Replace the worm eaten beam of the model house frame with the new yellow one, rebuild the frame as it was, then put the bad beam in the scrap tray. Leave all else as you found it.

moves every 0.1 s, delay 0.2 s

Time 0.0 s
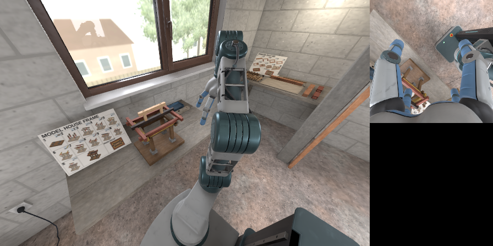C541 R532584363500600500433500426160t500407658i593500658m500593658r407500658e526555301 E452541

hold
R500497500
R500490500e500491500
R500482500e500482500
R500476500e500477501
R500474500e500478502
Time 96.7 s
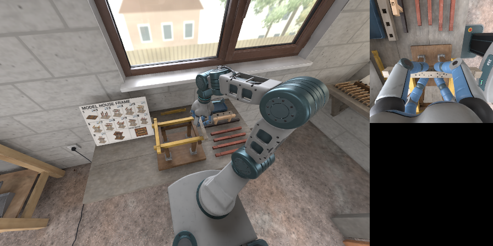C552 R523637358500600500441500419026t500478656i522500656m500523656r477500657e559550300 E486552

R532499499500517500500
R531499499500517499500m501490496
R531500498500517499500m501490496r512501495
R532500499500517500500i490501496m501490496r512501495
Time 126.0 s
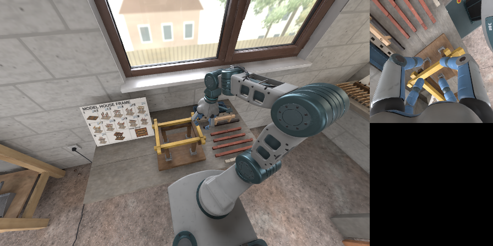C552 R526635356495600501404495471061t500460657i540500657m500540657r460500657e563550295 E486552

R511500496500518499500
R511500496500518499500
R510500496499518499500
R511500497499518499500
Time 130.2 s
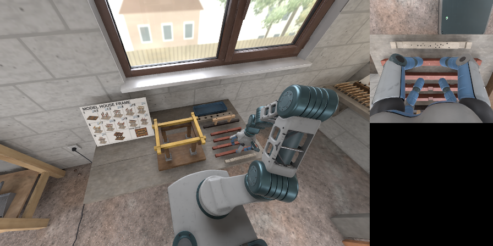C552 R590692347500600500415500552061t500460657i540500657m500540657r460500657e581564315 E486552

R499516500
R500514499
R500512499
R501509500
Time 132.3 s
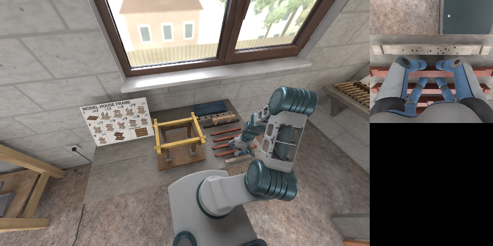C552 R590704346500600500415500552037t500473657i526500657m500528657r475500657e583571323 E486552

Rt500504500i501500500m500496500r500500499
Rt500499500m500496500r500500499
Rm500496500
Rt500504499i493500498m500497499r507500498
Rt500508497i487500495m500493496r512500496
Rt500511496i483500493m500489494r515500494
Ri486500494m500488494
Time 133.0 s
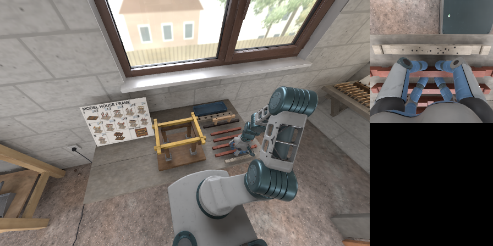C552 R590704346500600500415500552029t500475657i525500657m500523657r477500657e583571323 E486552

hold
R500499500i488500495
R500498500
R500496500
R500495500
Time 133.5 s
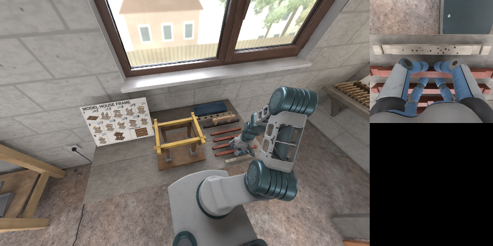C552 R590704346501600500415500552027t500477657i522500657m500523656r478500657e583571323 E486552

R500493500
R501492500
R501490500
R501489500
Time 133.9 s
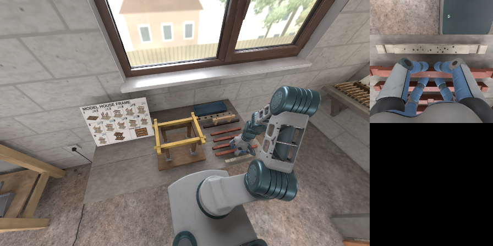C552 R591701346501600500415500552027t500477657i522500657m500523656r478500657e583569321 E486552

R500487500
R499485500
R500476501
R501467502
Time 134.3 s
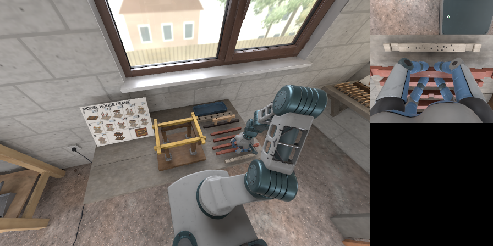C552 R591696346500600500415500552027t500477657i522500657m500523656r478500657e582565317 E486552

R501457503
R500451503
R499448504
R499448505
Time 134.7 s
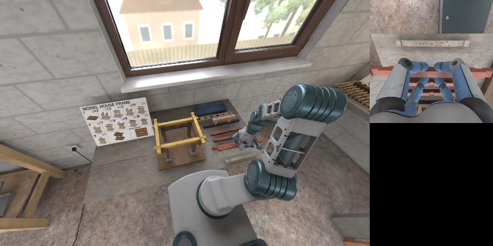C552 R591679347501600501415500552027t500477657i522500657m500523656r478500657e578556304 E486552

R498447507
R497446508e494494474
R496446509
R494448507i488499495m499488495r513499495
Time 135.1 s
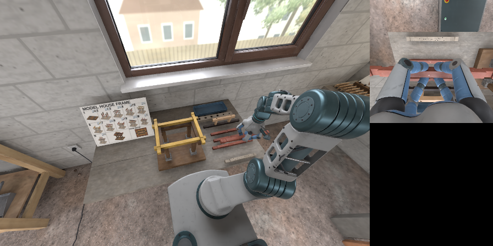C552 R590656350501600501415500552027t500477657i522500657m500523656r478500657e574552291 E486552

R485453505i488499495m499488495r513499495
R475460501i488499495m499488495r513499495
R463472496i488499495m498488495r513499494
R454483492i488499495m498488495r513499494
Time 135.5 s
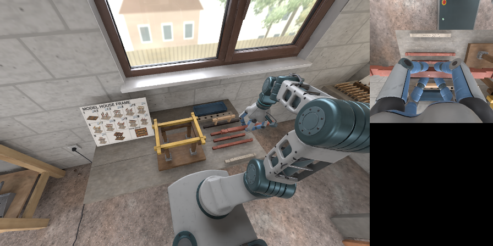C552 R584636351501600501415500552027t500477657i522500657m500523657r478500657e571550283 E486552

R449493489i488499495m498488495r513499494
R448498487499500501500i488499495m498488495r513499494
R447499486i488499495m498488495r513499494
R447499485i488499495m498488495r513499494
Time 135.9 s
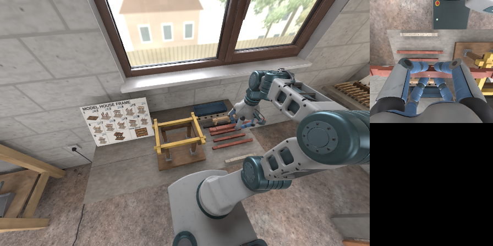C552 R564632347501600500415501553027t500477657i522500657m500523657r478500657e569550277 E486552

R448499485i488499495m498488494r513499494
R449500486i488499495m498488494r513499494
R449502488i488499495m498488494r513499494
R449502488i488499495m498489495r513499494
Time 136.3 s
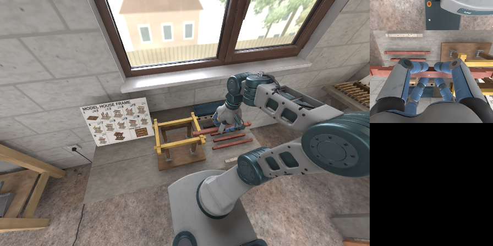C552 R542631341501600500415501553026t500477657i522500657m500523657r478500657e572552277 E486552

R451502489i488499495m498489495r513499494
R454500490i488499495m498489495r513499494
R457500491i489499495m498489495r513499494
R461501490i489499495m498489495r513499494
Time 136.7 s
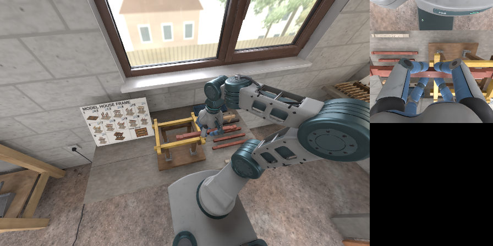C552 R522632336501600500415501553026t500477657i522500657m500523657r478500657e571552286 E486552

R465502490i489499495m498489495r513499494
R467504491i489499495m498489495r513499494
R471506493i489499495m498489495r513499494
R476507495i489499495m498489495r513499494
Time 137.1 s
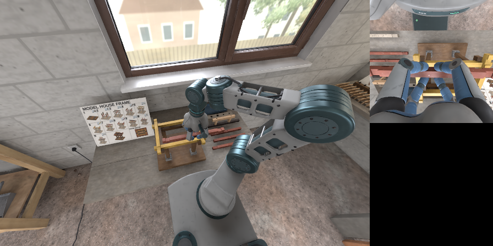C552 R507633333501600500415500553026t500477657i522500657m500523657r478500657e565551295 E486552

R479506496i489499495m498489494r513499494
R482505497i489499495m498489494r513498494
R485504498i489499495m498489494r513498494
R489504498i489499495m498489495r513498494
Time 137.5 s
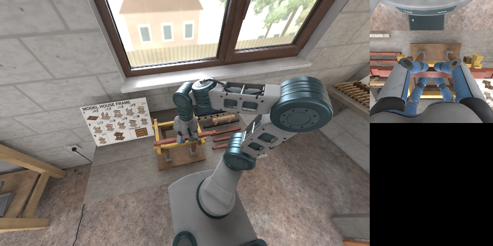C552 R497635331501600500415501553026t500477657i522500657m500523656r478500657e559550300 E486552

R493503498i489498495m498489495r513498494
R496502498i489498495m498489495r513498494e495500498
R498501498i489498495m498489495r513498494
Ri489498495m498489495r513498494
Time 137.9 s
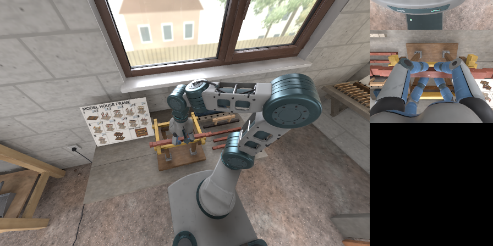C552 R494637330500600500415501552026t500477657i522500657m500523656r478500657e556550301 E486552

Ri489498495m497489495r513498494
Ri489498495m497489495r513498494
R500499500i489498495m497489495r513498494
Ri489498495m497489495r513498494
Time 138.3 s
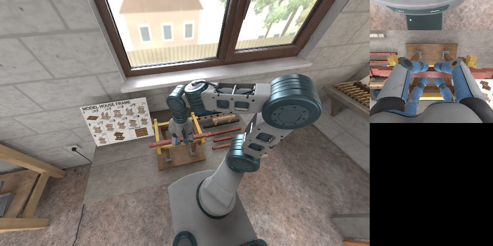C552 R494637330500600500415500552026t500477657i522500657m500523656r478500657e556550301 E486552

Ri489498495m497489495r513498494
R500501500i489498495m497489495r513498494
R500502500i489498495m497489495r513498494
R500504500501499499500i489498495m497489495r513498494
R501506499i490498496m497489496r513498494
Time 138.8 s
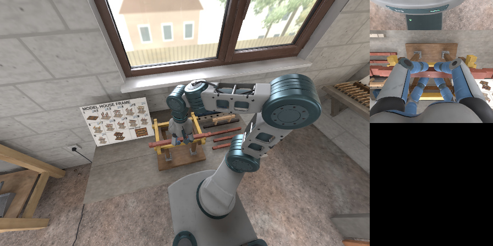C552 R493637330500600500415500552026t500477657i522500657m500523656r478500657e556550301 E486552

R500507498501499499500i490498496m497489496r513498494
R500507499i490498496m497489496r513498494
R499506500i489498495m497489495r513498494
R500506500i489498496m497489495r513498494
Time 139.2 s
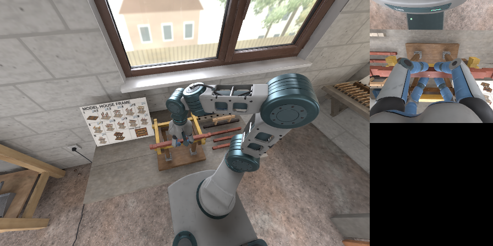C552 R493640329501600501414501551026t500477657i522500657m500523657r478500657e555550302 E486552

R500505499i489498496m497489495r513498494
R500504500i490498496m497489495r513498494
Ri490498495m497489495r513498494
Ri489498495m497489495r513498494
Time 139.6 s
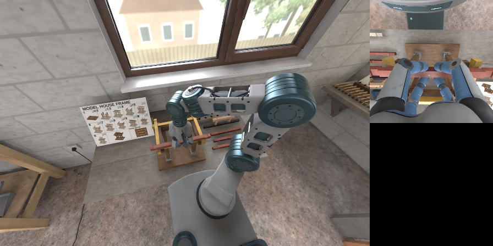C552 R493642329501600501414501551026t500477657i522500657m500523657r478500657e554550302 E486552

Ri490498495m497489495r513498494
Ri490498496m497489495r513498494
Ri490498496m497489495r513498494
Ri490498496m497489495r513498494
Ri490498496m497489495r513498494
Ri490498496m497489495r513498494
Ri490498496m497489495r513498494
Ri490498496m497489495r513498494
R500500499i490498496m497489495r513498494
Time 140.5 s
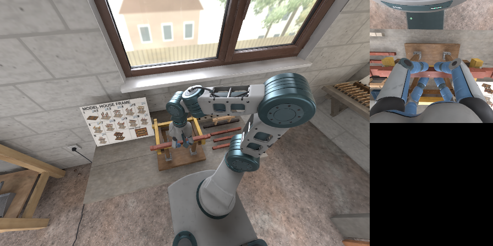C552 R493642329501600501414501551026t500477657i522500657m500523657r478500657e554550302 E486552

Ri490498496m497489495r513498494
R500501499i490498496m497489495r513498494
R499502500i490498496m497489495r513498494
R499502500i490498496m497489495r513498494
R499502500i490498496m497489495r513498494
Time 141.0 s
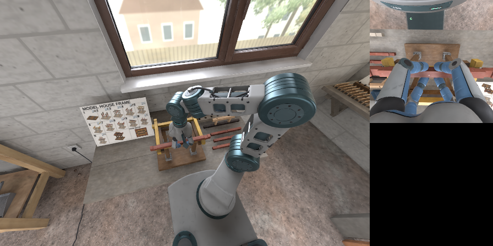C552 R493643329501600501414501551026t500477657i522500657m500523657r478500657e553550302 E486552

R500503500i490498496m497489495r513498494
R501503500i490498496m497489495r513498494
R501503500i490498495m497489495r513498494
R501503500i490498496m496489495r513498494
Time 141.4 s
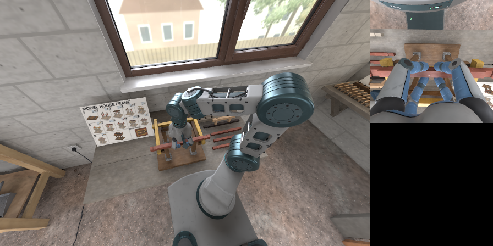C552 R493644329501600501414501551026t500477657i522500657m500523657r478500657e553550302 E486552

R501503501i490498496m496490495r513498494
R500502501i490498496m496489495r513498494
R500501500i490498496m496490495r513498494
R500501499t499508497i490498496m496490495r513498494
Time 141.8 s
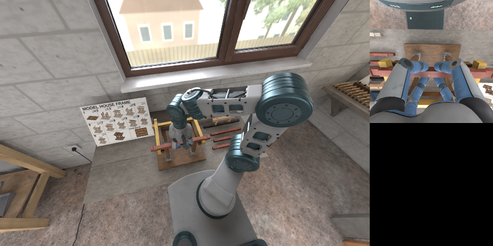C552 R493645329501600501414501551026t500477657i522500657m500522656r478500657e553550303 E486552

Rt499508497i490498496m496490495r513498494
Rt499508497i490498496m496490495r513498494
R500501500i490498495m496490495r513498494
Ri490498495m496490495r513498494
Ri490498495m496490495r513498494
Ri491498496m496490495r513498494
Ri491498496m496490495r513498494
Rt500504498i495499498m498495498r506499497
Rt500501500i499500500m500500501r499500500
Rt500498500i502500500m500502500r498500500
Rt500496500i504500500m500504500r496500500
Rt500489500i511500500m500511500r488500500
R500501500t500482500i518500500m500519500r482500499
Rt500487500i514500500m500514500r486500499
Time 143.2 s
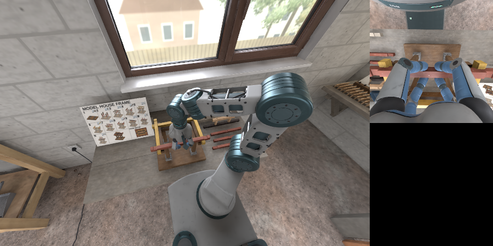C552 R493646329501600501414501551033t500474657i525500657m500526657r474500658e553550303 E486552

Rt500494500i507500500m500506500r493500500
Rr499500500
Rt500501500
hold
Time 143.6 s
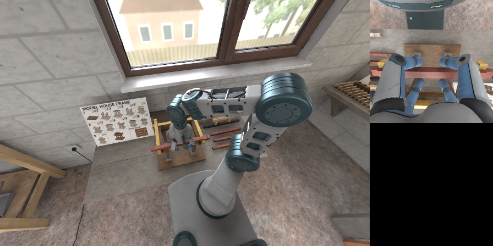C552 R493646329501600501414501551061t500460657i540500657m500540657r460500657e552550303 E486552

hold
R500496500
R500491501
R501482502
R503475502
R514473506
R528476511
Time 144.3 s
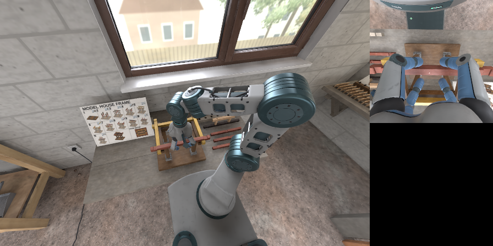C552 R494640330501600501414500551061t500460657i540500657m500540657r460500657e556550301 E486552

R541484514
R548494514
R549500516500500500500
R549501517
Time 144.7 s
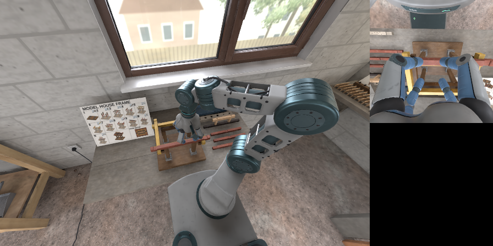C552 R507632334501600501414500551061t500460657i540500657m500540657r460500657e566551293 E486552

R551499517
R553498515
R553499515500501499500
R551501515
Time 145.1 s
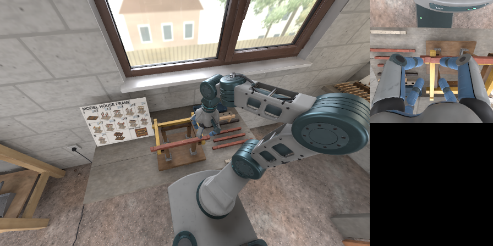C552 R528632341500600501414500551061t500460657i540500657m500540657r460500657e570551283 E486552

R551501516
R552502517
R550510517500501499500
R546520517
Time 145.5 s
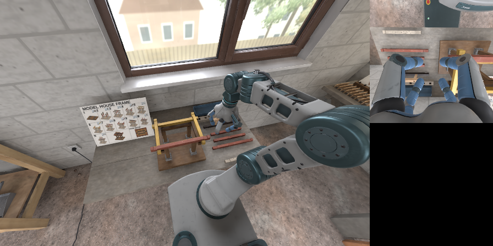C552 R550632347500600500414500552061t500460657i540500657m500540657r460500657e569550279 E486552

R539531516
R533539514
R528544512
R525546511500501500500
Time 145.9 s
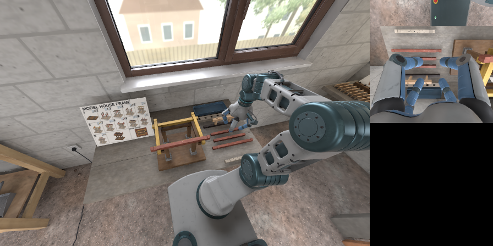C552 R569641354500600500415500552061t500460657i540500657m500540657r460500657e568550289 E486552

R523546510e511509533
R521546509
R517545505
R513542504
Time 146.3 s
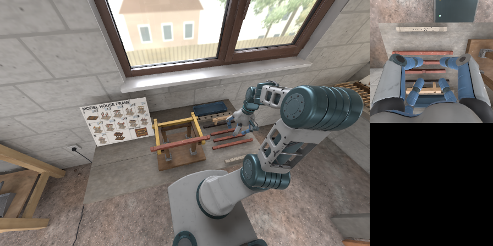C552 R579660358499600499415500553061t500460657i540500657m500540657r460500657e572554303 E486552

R510540504
R509538504
R506536503
R504532501501500499500
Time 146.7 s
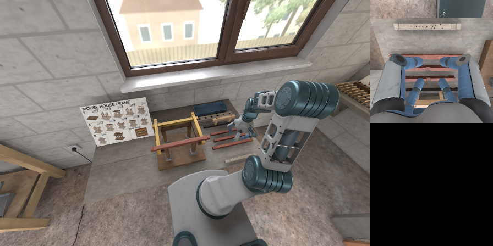C552 R585678360499600499415500553061t500460657i540500657m500540657r460500657e576560315 E486552

R502528499
R501525499
R501523500
R501521501
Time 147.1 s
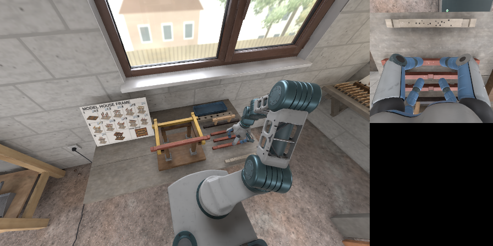C552 R587691360500600499415500553061t500460657i540500657m500540657r460500657e579566324 E486552

R500518501e503513508
R500515500
R500512499
R500510499
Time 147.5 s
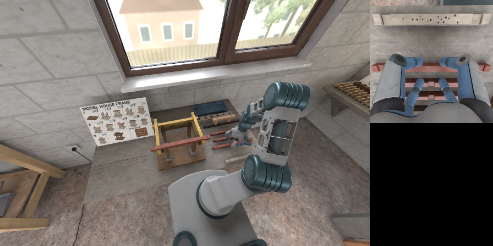C552 R587700360500600500415500553061t500460657i540500657m500540657r460500657e580572328 E486552

R499507499
R500505499
hold
hold
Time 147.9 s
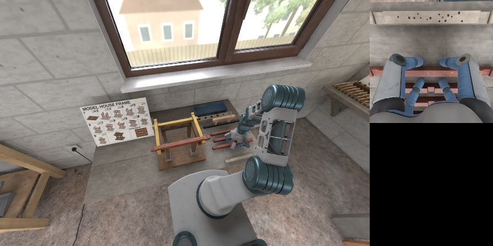C552 R587704360500600500415500553061t500460657i540500657m500540657r460500657e580574330 E486552

hold
Rt500504500i496500500m500496500r504500500
hold
Rt500504500i496500500r504500500
Rt500504500i496500500m500496500r504500500
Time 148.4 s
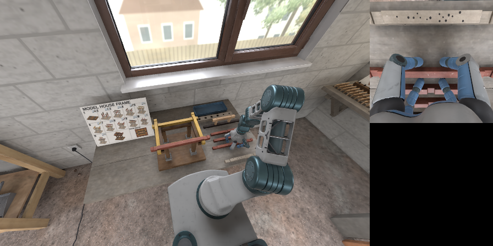C552 R587704360500600500415500553057t500462657i538500657m500538657r462500657e581574330 E486552

Rt500504500i496500500r504500500
Rt500504500i496500500m500497500r504500500
Rt500504500i496500500m500497500r504500500
Rt500504500i496500500m500497500r504500500
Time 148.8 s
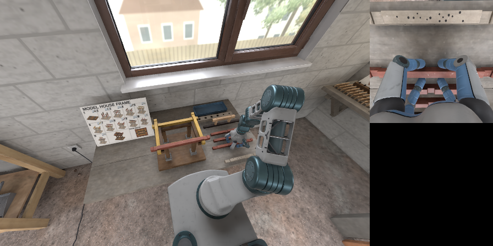C552 R587704360500600500415500553046t500469657i532500657m500533657r468500657e581574330 E486552

Rt500504500i496500500m500497500r504500500
Rt500504500i496500500m500497500r504500500
Rt500504500i496500500m500497500r504500500
Rt500504500i496500500m500497500r504500500
Rt500504500i496500500m500502500r504500500
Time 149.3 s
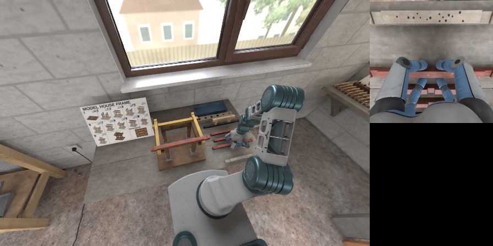C552 R587704360500600500415500553036t500474657i527500657m500529657r473500657e581574330 E486552

Rt500504500i496500500r501500500
Rt500499500i496500500r499500500
Ri499500500m500501501
Rt500504498i496500498m500495499r506500498
Rt500508497i491500496m500490497r512500496
Rt500510496i487500494m500487495r515500494
